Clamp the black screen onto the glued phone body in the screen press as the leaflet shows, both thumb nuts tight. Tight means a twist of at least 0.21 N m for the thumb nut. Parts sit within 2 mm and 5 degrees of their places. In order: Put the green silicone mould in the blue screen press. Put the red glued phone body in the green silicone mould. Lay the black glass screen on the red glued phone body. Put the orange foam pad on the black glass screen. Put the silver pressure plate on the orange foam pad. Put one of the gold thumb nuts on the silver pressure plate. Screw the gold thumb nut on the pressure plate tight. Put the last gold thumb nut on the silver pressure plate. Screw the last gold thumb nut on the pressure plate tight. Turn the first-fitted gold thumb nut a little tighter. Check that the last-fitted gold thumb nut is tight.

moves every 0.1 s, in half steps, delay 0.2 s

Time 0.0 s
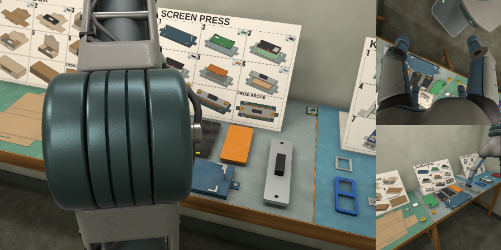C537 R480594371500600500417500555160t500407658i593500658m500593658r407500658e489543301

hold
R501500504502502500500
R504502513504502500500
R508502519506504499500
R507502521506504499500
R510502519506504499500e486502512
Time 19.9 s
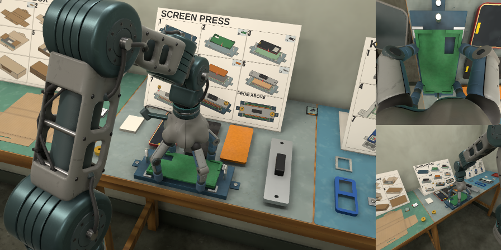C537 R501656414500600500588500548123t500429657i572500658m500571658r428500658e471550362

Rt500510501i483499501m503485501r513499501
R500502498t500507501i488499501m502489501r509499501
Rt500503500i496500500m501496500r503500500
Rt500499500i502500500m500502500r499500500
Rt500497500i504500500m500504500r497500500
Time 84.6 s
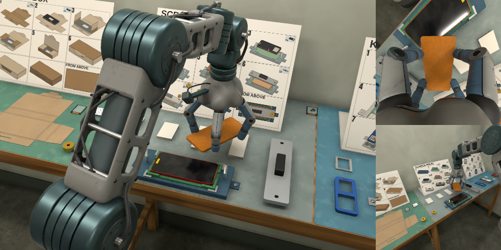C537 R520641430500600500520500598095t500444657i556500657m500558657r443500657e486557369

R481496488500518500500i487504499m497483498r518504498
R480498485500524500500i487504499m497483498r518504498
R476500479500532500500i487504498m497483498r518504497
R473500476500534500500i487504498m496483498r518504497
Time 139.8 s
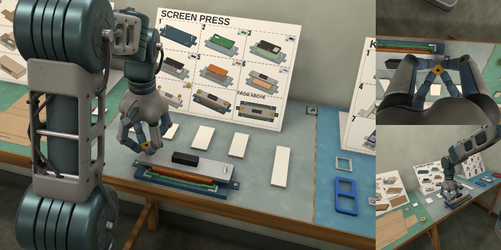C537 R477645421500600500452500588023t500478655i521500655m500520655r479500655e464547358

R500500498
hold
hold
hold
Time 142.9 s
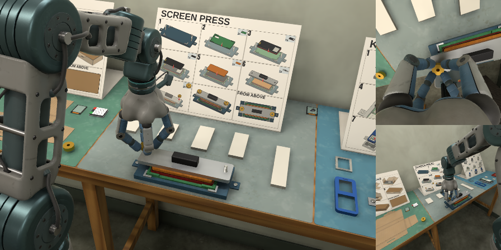C537 R478645420500600500521500402023t500478655i521500655m500519655r479500655e452548361

hold
hold
hold
hold
R500498500
hold
R500498500
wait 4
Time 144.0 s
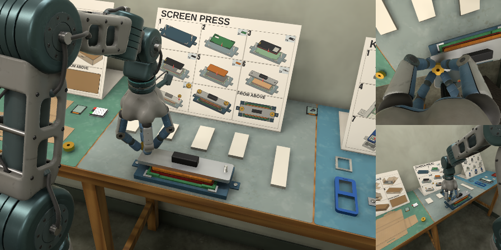C537 R478644421500600500522500402023t500478655i521500655m500519655r479500655e452548361

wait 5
R500502500
R500502498
R500504498
hold
hold
hold
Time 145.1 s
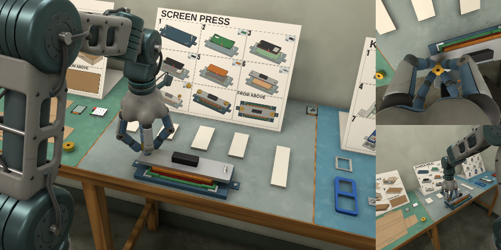C537 R478645420500600500522500402023t500478655i521500655m500519655r479500655e452548361

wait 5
R502502500
R500504500
hold
R500500500
hold
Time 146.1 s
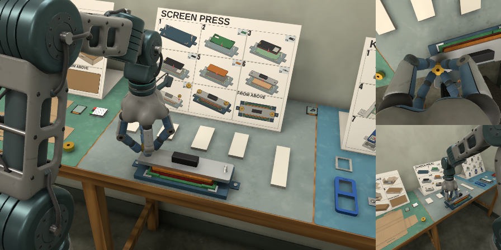C537 R478646420500600500522500402023t500478655i521500655m500519655r479500655e452548361

hold
R500502500
R500504500
hold
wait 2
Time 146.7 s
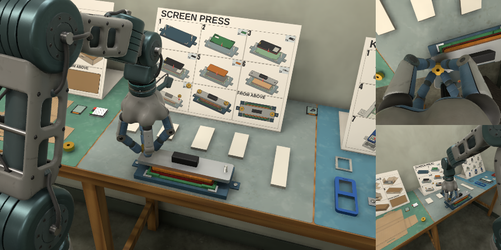C537 R478646420500600500522500402023t500478655i521500655m500519655r479500655e452549361

R500500500
R500502500
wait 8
R500502500
hold
R500502500
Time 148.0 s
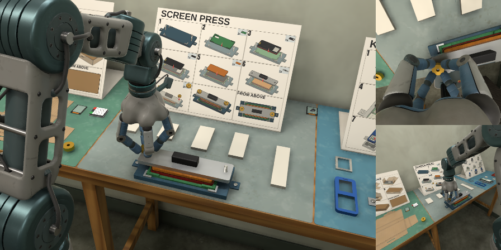C537 R478647420500600500522500402023t500478655i521500655m500519655r479500655e452549362

hold
hold
hold
R502500500
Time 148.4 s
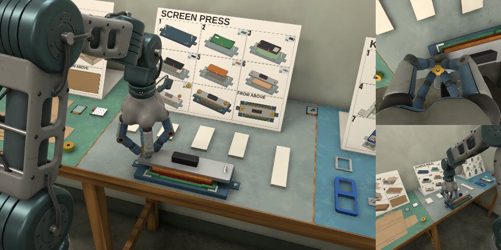C537 R478647420500600500522500402023t500478655i521500655m500520655r479500655e452549362

R502502500500502500500
hold
R500502500
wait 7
Rt500503499i493500497m500494497r507500497
Rt500501500i499500500m500499500r501500500
Rt500498500i502500500m500502500r498500500
Rt500496500i504500500m500503500r497500500
Rt500497500
Ri502500500m500502500r498500500
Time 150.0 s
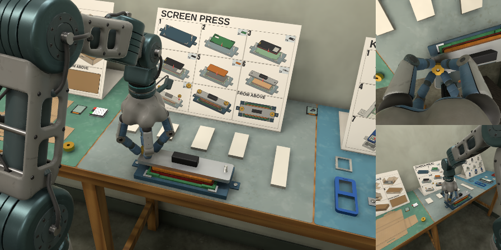C537 R478647420500600500521500402027t500476655i523500655m500522655r477500655e452549362

Rt500499501i503500501m500504501r497500501
Rt500497501i504500501m500505501r496500501
Ri505500502m500506502r496500502
Rt500497501r496500501
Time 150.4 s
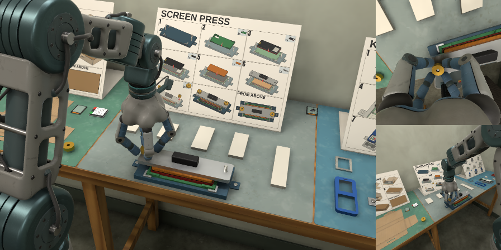C537 R478648420500600500521500402033t500473656i526500656m500525656r474500656e452549362

Rt500498501i503500501m500503501r497500501
hold
hold
R500500500500454500500t500499500
R502502500500410500500
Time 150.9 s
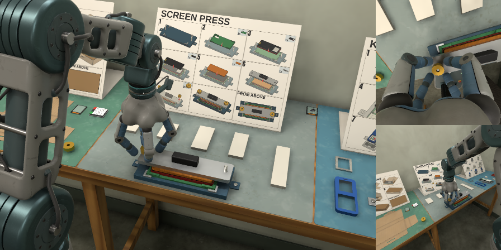C537 R478648420500600500521500402040t500470657i530500657m500530657r470500657e452549362

R502502500500394502500m500501500
R500500500500392502500
R500500500500392500500e504498499
R500500500500392500500
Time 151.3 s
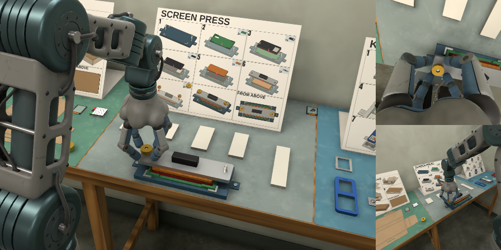C537 R478648420500600500581500441042t500469657i530500657m500530657r470500657e455548361

R500500500500392500500
R502500500500392500500
R502500500500392500500
R500500500500394500500
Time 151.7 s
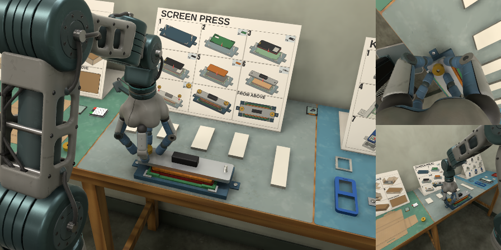C537 R478648421500600500598500518042t500469657i530500657m500531657r470500657e456548361

R500500498500394500500
R500500498500392500500
R500500500500392500500
R500500500498392500500
